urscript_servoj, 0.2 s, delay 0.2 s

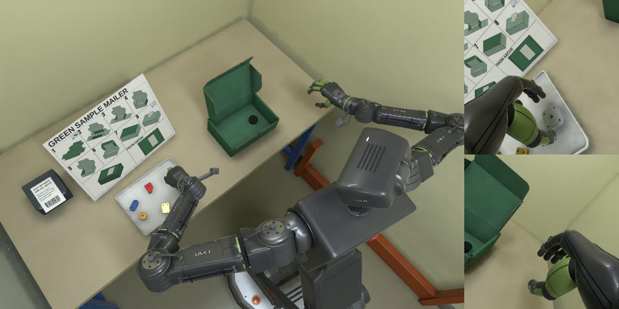R joints 35 84 -54 130 6 -33 77, 475 -286 188, 51 11 -85, 83 19 52, 45, tips 15 17 125, 21 77 125, 4 77 125, -13 77 121, -27 80 110. L joints 55 73 -83 119 27 -57 76, 438 327 45, 3 2 -100, -99 -16 -3, 60, tips 15 -9 125, 24 -84 126, 6 -84 125, -10 -40 66, -22 -39 60. Torso joints 439. Base. Camera -32 475 1280, 35 -28 -89, -48 -87 8
servoj([0.6077, 1.4696, -0.9444, 2.2674, 0.1003, -0.5792, 1.3514]) # right
rq_move(135) # right
set_thumb([0.015, 0.017, 0.125]) # right
set_index([0.021, 0.077, 0.125]) # right
set_middle([0.004, 0.077, 0.125]) # right
set_ring([-0.013, 0.077, 0.121]) # right
set_little([-0.027, 0.080, 0.110]) # right
servoj([0.9530, 1.2823, -1.4487, 2.0855, 0.4741, -0.9896, 1.3299]) # left
rq_move(96) # left
set_thumb([0.015, -0.009, 0.125]) # left
set_index([0.024, -0.084, 0.126]) # left
set_middle([0.006, -0.084, 0.125]) # left
set_ring([-0.010, -0.040, 0.066]) # left
set_little([-0.022, -0.039, 0.060]) # left
set_torso([0.439])
set_base([0.000, 0.000, 0.0000])

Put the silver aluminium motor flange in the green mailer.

servoj([0.6082, 1.4691, -0.9445, 2.2675, 0.1022, -0.5798, 1.3494]) # right
rq_move(134) # right
set_middle([0.004, 0.076, 0.126]) # right
servoj([0.8992, 1.2503, -1.4614, 2.0349, 0.4014, -0.9512, 1.3721]) # left
rq_move(95) # left
set_index([0.024, -0.085, 0.126]) # left
set_middle([0.006, -0.084, 0.126]) # left
set_base([0.000, 0.000, 0.0001])
